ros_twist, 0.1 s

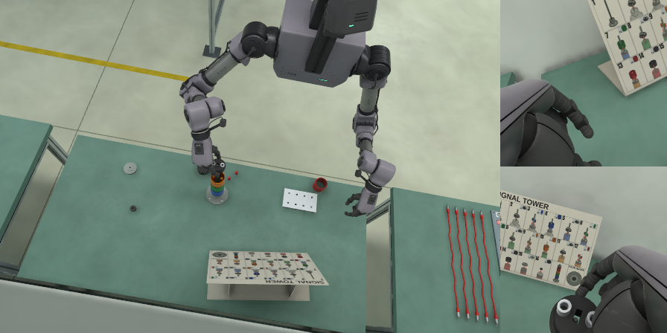R 461 -279 325, -4 37 -93, 100 2 -4, 36, tips 15 9 124, 23 75 125, 5 45 63, -12 43 56, -28 40 51. L 469 279 160, -1 -30 -95, -99 -10 4, 14, tips 15 -26 125, 22 -67 126, 5 -43 74, -11 -40 66, -27 -37 59. Base. Camera 954 -193 1452, -42 3 -91, -15 98 10

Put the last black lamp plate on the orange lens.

right_twist: {linear: {x: 0.000, y: 0.001, z: -0.062}, angular: {x: 0.00, y: 0.00, z: 0.00}}
right_gripper: {position: 0.021}
right_thumb: {thumb_x: 0.000, thumb_y: 0.000, thumb_z: 0.000}
right_index: {index_x: 0.000, index_y: 0.000, index_z: 0.000}
right_middle: {middle_x: 0.000, middle_y: 0.000, middle_z: 0.000}
right_ring: {ring_x: 0.000, ring_y: 0.000, ring_z: 0.000}
right_little: {little_x: 0.000, little_y: 0.000, little_z: 0.000}
left_twist: {linear: {x: 0.000, y: 0.000, z: 0.000}, angular: {x: 0.00, y: 0.00, z: 0.00}}
left_gripper: {position: 0.014}
left_thumb: {thumb_x: 0.000, thumb_y: 0.000, thumb_z: 0.000}
left_index: {index_x: 0.000, index_y: 0.000, index_z: 0.000}
left_middle: {middle_x: 0.000, middle_y: 0.000, middle_z: 0.000}
left_ring: {ring_x: 0.000, ring_y: 0.000, ring_z: 0.000}
left_little: {little_x: 0.000, little_y: 0.000, little_z: 0.000}
cmd_vel: {linear: {x: 0.000, y: 0.000}, angular: {z: 0.00}}
